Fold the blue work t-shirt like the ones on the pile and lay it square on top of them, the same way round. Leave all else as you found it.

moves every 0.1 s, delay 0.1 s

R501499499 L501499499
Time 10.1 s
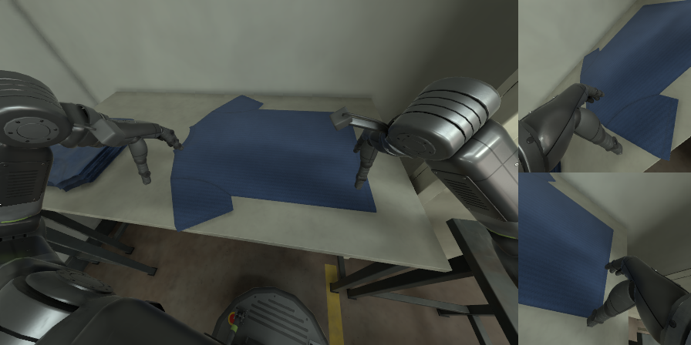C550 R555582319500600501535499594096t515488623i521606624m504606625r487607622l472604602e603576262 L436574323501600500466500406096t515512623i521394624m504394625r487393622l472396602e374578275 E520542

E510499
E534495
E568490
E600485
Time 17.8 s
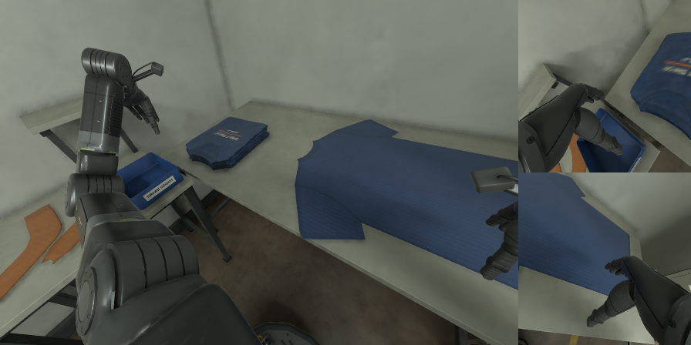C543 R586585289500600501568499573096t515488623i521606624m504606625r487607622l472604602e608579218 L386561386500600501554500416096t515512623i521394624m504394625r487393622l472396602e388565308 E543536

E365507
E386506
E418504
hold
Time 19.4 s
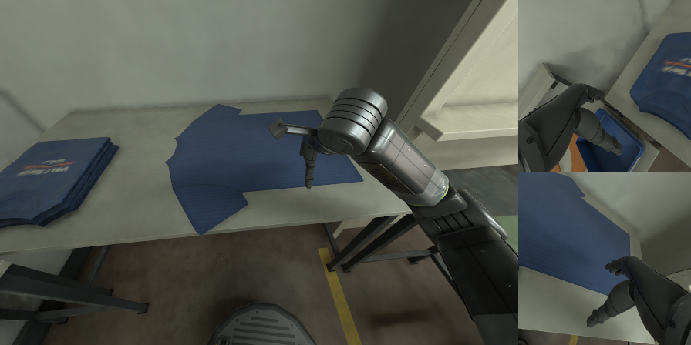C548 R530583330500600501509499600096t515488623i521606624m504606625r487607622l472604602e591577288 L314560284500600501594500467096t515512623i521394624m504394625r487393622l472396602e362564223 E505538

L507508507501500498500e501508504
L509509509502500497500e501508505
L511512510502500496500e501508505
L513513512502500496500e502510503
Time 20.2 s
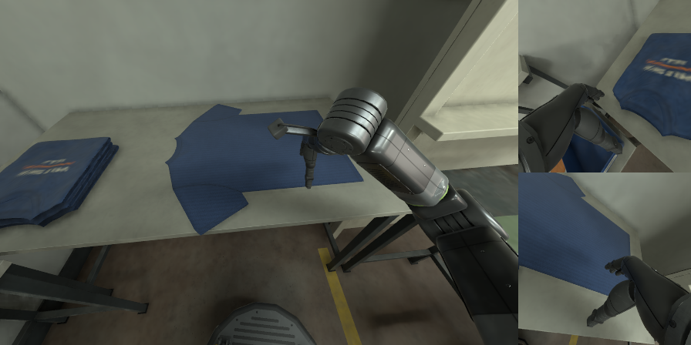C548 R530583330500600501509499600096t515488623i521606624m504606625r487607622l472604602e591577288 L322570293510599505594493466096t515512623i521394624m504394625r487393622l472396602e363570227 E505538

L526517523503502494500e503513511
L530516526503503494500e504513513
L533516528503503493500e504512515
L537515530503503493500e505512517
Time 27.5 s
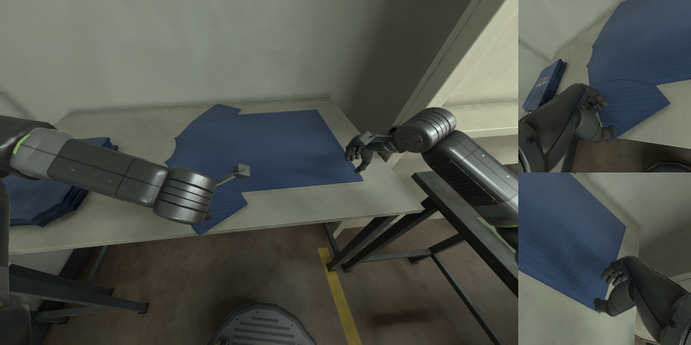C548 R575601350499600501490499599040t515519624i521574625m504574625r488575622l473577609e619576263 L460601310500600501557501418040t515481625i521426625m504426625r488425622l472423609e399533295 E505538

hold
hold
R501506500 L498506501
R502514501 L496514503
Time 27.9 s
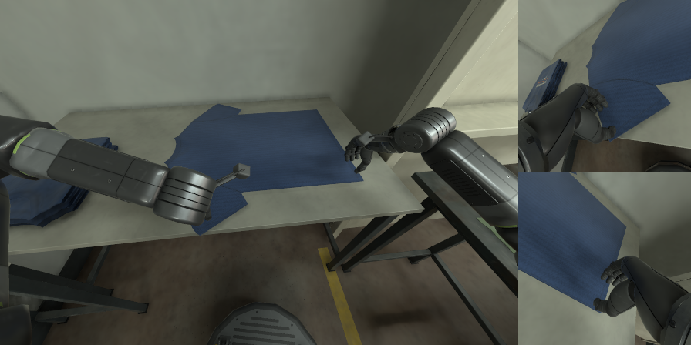C548 R574601349499600501490499599040t515519624i521574625m504574625r488575622l473577609e619576263 L460601310500600501557501418040t515481625i521426625m504426625r488425622l472423609e399533295 E505538

R502520502 L495519504
R502518503 L495517504
R501511502 L497510502e498503500
L498504500
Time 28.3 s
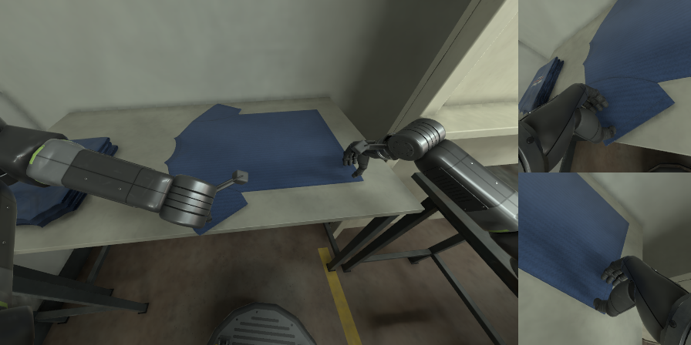C548 R575608350499600501490499599040t515519624i521574625m504574625r488575622l473577609e618578261 L458608312500600501557500418040t515481625i521426625m504426625r488425622l472423609e398537296 E505538

hold
hold
hold
hold
hold
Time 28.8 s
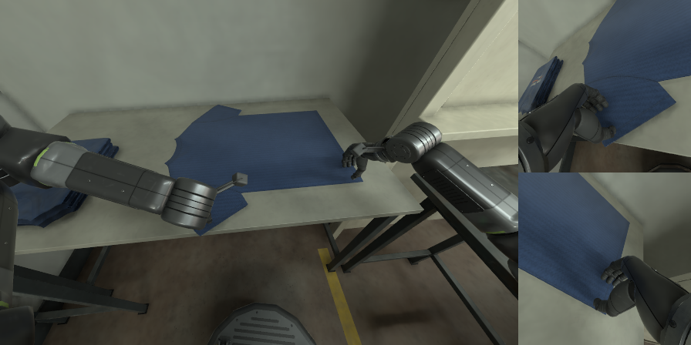C547 R575609351499600501490499599040t515519624i521574625m504574625r488575622l473577609e618579261 L458609312500600501557501418040t515481625i521426625m504426625r488425622l472423609e398537296 E505538

hold
R500498499 L499499500
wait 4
R499500499 L500500499
R499501499 L500501499
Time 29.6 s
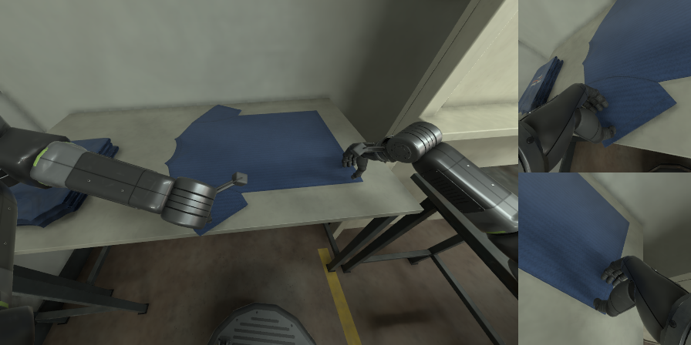C547 R576609351499600501490499599040t515519624i521574625m504574625r488575622l473577609e618579261 L458609312500600501557501418040t515481625i521426625m504426625r488425622l472423609e398537296 E505538

R499502499 L500503499
R499502499 L499503499
R500503499 L499503499
R500503499 L499502499
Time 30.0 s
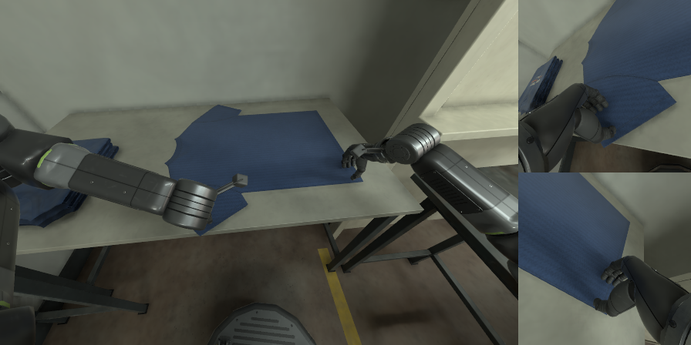C547 R575610351499600501490499599040t515519624i521574625m504574625r488575622l473577609e618579261 L458610312500600501557501418040t515481625i521426625m504426625r488425622l472423609e398538296 E505538

R500503499 L500502499
R499502500 L500502499
R499503500 L500503499
R499503499 L499503499
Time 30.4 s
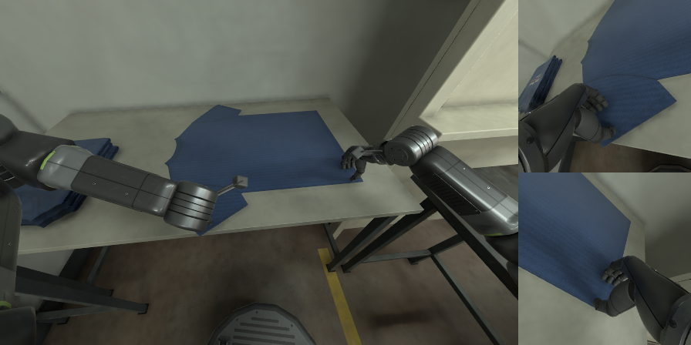C547 R575612351499600501490499599040t515519624i521574625m504574625r488575622l473577609e618580261 L458611312500600501557501418040t515481625i521426625m504426625r488425622l472423609e398539296 E505538

R500503499 L499502499
R500503499 L499502499
hold
hold
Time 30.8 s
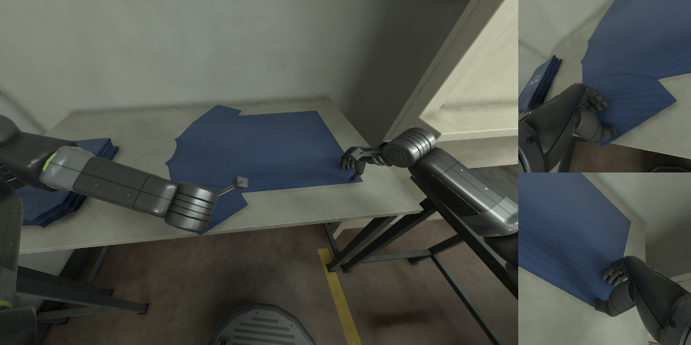C547 R575612352499600502490498599040t515519624i521574625m504574625r488575622l473577609e618581261 L458612313500600501557501418040t515481625i521426625m504426625r488425622l472423609e398540297 E505538

R500503499
hold
Lt500499499
hold
L500502499
Rt500501500m500501500
hold
Rt500504500i500499500m500499500r500495500l500496500 L499502499r500504500l500504500
R500503500t501513498i500494499m500497500r500494500l500494500 L499502500t501490499i500505500m500503500r500506500l500506500
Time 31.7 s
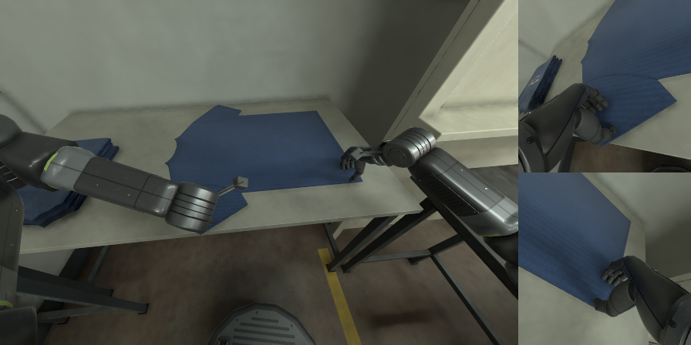C547 R576612352499600502490498599040t515519624i521574625m504574625r488575622l473577609e618581261 L458612313500600501557501418039t515480624i521426625m504426625r488425622l472423609e398540297 E505538

R500503501t502526493i500487497m500493498 L498502501t502476495i500513498m500506499
R499503502t504537486i499479495m500489497r500496500l500496500 Lt504462486i500521494m500511497r500504500l500503500
R499502501t504532485i499480494m500489497r500496500l500496500 L498502500t504464483i499522492m500513496r500504500l500504500
R500501500t502515494i500488497m500492499r500495500l500495500 L499500500t502482492i499514496m500510498r500506500l500506500
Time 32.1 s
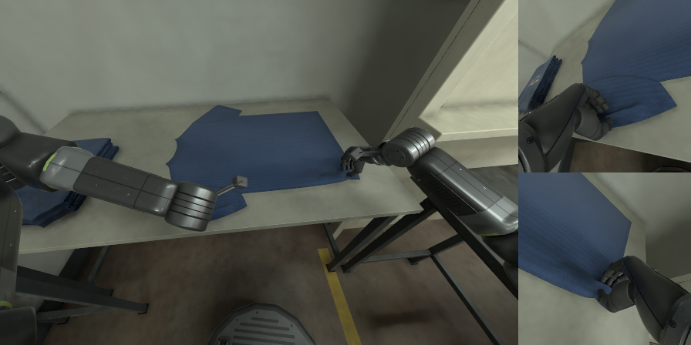C547 R575613352499600502490498599006t517544618i521562623m504567623r488569622l472571609e618581262 L458612313500600501557501418008t517458619i521438623m504433624r488431622l472429609e398540296 E505538

R500501500t501508497i500490498m500495500r500495500l500494500 L498500501t501492498i499511498m500505500r500506500l500506500
R500502501t500504500i500492499m500497501r500495500l500495500 L498501501t500496500i500509499r500506500l500506500
R500502502t500503500r500495500l500495500 L498502501t500497500m500503500r500505500l500505500
R500503502t499499501i500495499r500496500l500496500 L498502501t500501502i500506499m500502501r500504500l500505500
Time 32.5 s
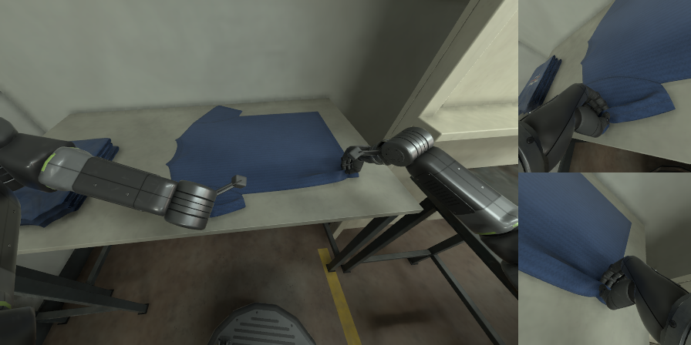C547 R575613353499600502490498599000t517546618i521560624m504561623r488562622l472564609e617581262 L457612314500600501557501418000t517453618i520440624m504440623r488438622l472436609e397540296 E505538

R500503502t499500501m500498500r500497500l500497500 L498503502t500502502i500505499r500503500
R500503502t499498502i500497500m500499501r500498500l500498500 L498502502t499502501r500503500
R499503502t500506498i500494499m500498500 L498502501t500495499i500506499m500502500r500503500l500502500
R499503502t501511496i500492498m500497500r500498500l500498500 L498502501t500495499i500504499
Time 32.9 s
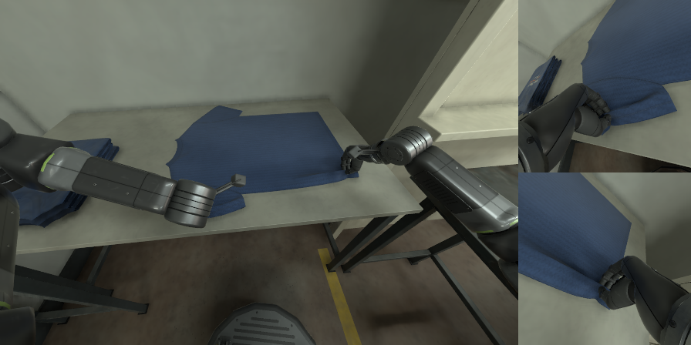C547 R575613354499600502490498599000t516543621i521558624m504559623r488558622l472560609e617581263 L457612315500600501557501418000t516458621i520442624m504442624r488442622l472441609e397540296 E505538

R500503502t502517492i499489496m500495498r500498500 L498502502t501487495i500508497m500503499
R500503502r500498500l500498500 L497502502t501483493i500511496m500504499r500501500l500502500
R499503502t503526486i499483493m501493497r500498500 L497502502t503475487i500516493m501507497r500501500
R499503502t504527485 Lt503474486i499518493m501507497r500501500
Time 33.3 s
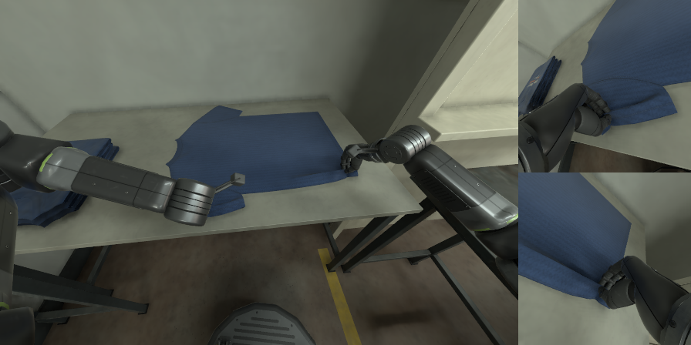C547 R575613355499600502490498599000t516544621i520557624m504556623r488556622l472558609e616581264 L456612316500600501557501418000t517457621i521443624m504444624r488445622l472443609e396540296 E505538

R500503502t505531481i499479491m501492497l500499500 L498502502t504468480i498522490m501509496r500502500l501501500
R500504502t505532480i499478490m500491496r500499500l500498500 L498502502t504467479i498523490m500509496
Rt505532480i497478490m500490496r500498500 Lt504466479i498524489m500510496r500502500l500502500
R499503500l501498500
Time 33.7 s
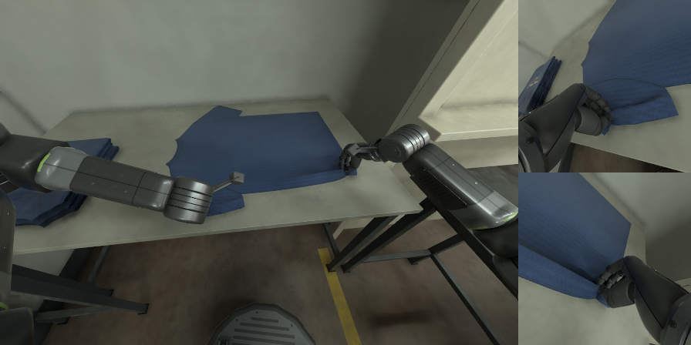C547 R575613356499600502490498599000t516547620i525555624m505556624r488554622l472557609e616581265 L456612316500600501557501418000t518456621i522442625m505446623r488447622l473444609e395540295 E505538

Ri496478490m500489496 Lt504466478i497525488m501509496r500502500l500502500
Rt507530480i498477489m500489495r500499500l500498500 L499502500t503466478l500502500
Rt507531480m501489495r500499500
Ri497477489m501489495r500498500 Li497526488
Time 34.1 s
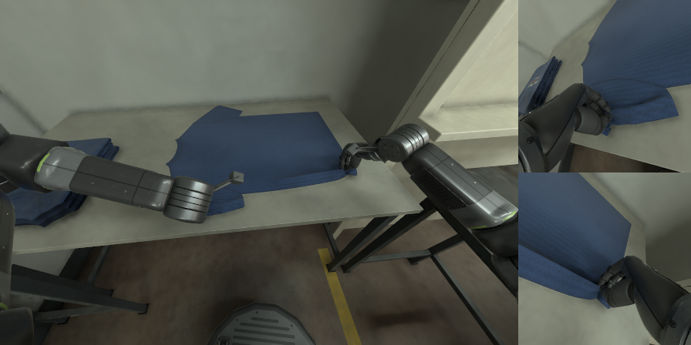C547 R575613356499600502490498599000t515548620i523556625m503555624r488553622l473554609e615581265 L456612317500600501557501418000t518455621i523442625m505448623r488449622l472447609e395540295 E505538

Rr500499500
Ri498476489
Rt507532479m502488494r500499500l500499500 Lt504465478r500501500
R501504499499500499500i498475488 Lm500509496
Li498527488
R501503499 L499501499t504465477l500501500
R500500499 L500491500498501500500t504464477i498528487r500501500
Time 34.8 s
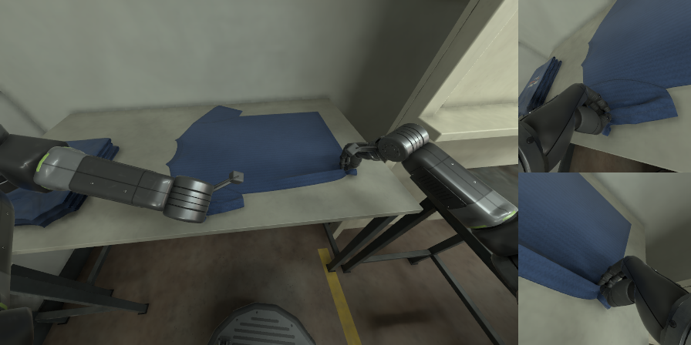C547 R575612356499600502490498599000t514548620i522556625m503555624r488550622l472553609e615581265 L456612317500600501557501418000t518455622i521442626m504448623r488450622l472447609e395540295 E505538

R500497500498500499500 L500481501m501510495
R500493500 L500473504499502500500r500501500l500501500
R500490501 L499471506500502500500
R500489501t507532479m501487494 L499471508500503500500
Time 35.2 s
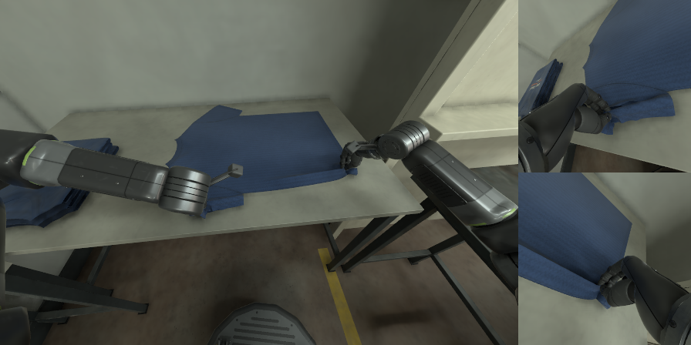C548 R575611356500600500490500599000t514548620i523556625m503555625r488550622l472552609e615580266 L456605317500600500555500417000t518454622i522441626m505448624r488451622l472449609e393535292 E505538

R500489502l500499500 L498473510500504500500i497529486
R500490504 L498475513500504500500
R499490505t507532479r500499500 L497476516500505500500
R499492506i497475488 L498476518500506500500e496489492
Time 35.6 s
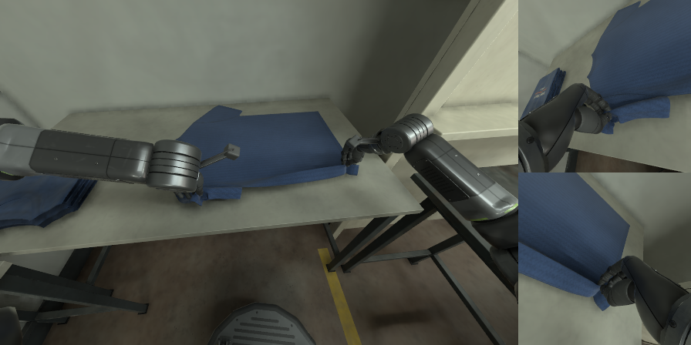C547 R575607357500600500490500599000t514549620i523556625m502555625r488550622l472552609e614578268 L455594322500600499551500414000t519454622i523441626m506448624r488451622l472449609e391532289 E505538

R499492506 L497477519500507500500
R499492506 L496478521501507500500
R498492506i498474487 L496480522501508500500
R498492507 L497483524500508500500
